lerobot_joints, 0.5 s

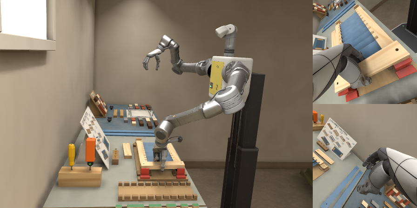R joints 40 77 -2 139 83 -96 50, 503 -321 1366, 0 0 -100, 98 21 0, 62, tips 12 12 134, 25 90 136, 6 89 136, -11 90 131. L joints 40 69 -70 101 94 -46 -57, 505 366 891, -3 18 -98, -6 98 18, 29, tips 14 -23 134, 24 -68 133, 7 -68 132, -11 -47 60. Torso joints 907. Base. Camera 748 1664 1475, -14 -97 -18, -99 14 6
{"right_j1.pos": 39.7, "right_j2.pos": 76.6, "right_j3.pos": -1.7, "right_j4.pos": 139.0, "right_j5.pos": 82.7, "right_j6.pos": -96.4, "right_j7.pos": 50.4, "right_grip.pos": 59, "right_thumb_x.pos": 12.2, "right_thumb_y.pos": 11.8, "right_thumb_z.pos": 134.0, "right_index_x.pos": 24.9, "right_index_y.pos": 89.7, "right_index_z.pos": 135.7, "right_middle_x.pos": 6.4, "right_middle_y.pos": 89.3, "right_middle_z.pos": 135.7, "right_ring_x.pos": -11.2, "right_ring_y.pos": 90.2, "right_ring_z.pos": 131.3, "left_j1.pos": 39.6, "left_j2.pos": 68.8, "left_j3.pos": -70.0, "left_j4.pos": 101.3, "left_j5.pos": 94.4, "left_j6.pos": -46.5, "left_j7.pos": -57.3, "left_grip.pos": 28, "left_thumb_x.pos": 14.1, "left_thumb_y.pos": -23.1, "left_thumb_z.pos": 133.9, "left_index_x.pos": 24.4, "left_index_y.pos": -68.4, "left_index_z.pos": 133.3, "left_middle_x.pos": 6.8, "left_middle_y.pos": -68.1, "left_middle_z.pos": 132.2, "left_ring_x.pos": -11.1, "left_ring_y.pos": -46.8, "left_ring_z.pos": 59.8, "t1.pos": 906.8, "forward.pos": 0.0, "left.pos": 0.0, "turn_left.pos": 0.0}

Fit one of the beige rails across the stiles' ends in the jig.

{"right_j1.pos": 39.6, "right_j2.pos": 76.6, "right_j3.pos": -1.6, "right_j4.pos": 139.0, "right_j5.pos": 82.7, "right_j6.pos": -96.3, "right_j7.pos": 50.3, "right_grip.pos": 60, "right_thumb_x.pos": 11.9, "right_thumb_y.pos": 11.9, "right_thumb_z.pos": 134.0, "right_index_x.pos": 24.9, "right_index_y.pos": 89.6, "right_index_z.pos": 135.7, "right_middle_x.pos": 6.4, "right_middle_y.pos": 89.3, "right_middle_z.pos": 135.7, "right_ring_x.pos": -11.2, "right_ring_y.pos": 90.1, "right_ring_z.pos": 131.2, "left_j1.pos": 39.3, "left_j2.pos": 68.3, "left_j3.pos": -71.3, "left_j4.pos": 102.6, "left_j5.pos": 89.3, "left_j6.pos": -44.9, "left_j7.pos": -53.5, "left_grip.pos": 20, "left_thumb_x.pos": 13.8, "left_thumb_y.pos": -29.4, "left_thumb_z.pos": 132.6, "left_index_x.pos": 25.1, "left_index_y.pos": -72.4, "left_index_z.pos": 134.5, "left_middle_x.pos": 6.8, "left_middle_y.pos": -73.3, "left_middle_z.pos": 134.1, "left_ring_x.pos": -11.1, "left_ring_y.pos": -46.0, "left_ring_z.pos": 60.6, "t1.pos": 906.7, "forward.pos": 0.0, "left.pos": 0.0, "turn_left.pos": 0.0}
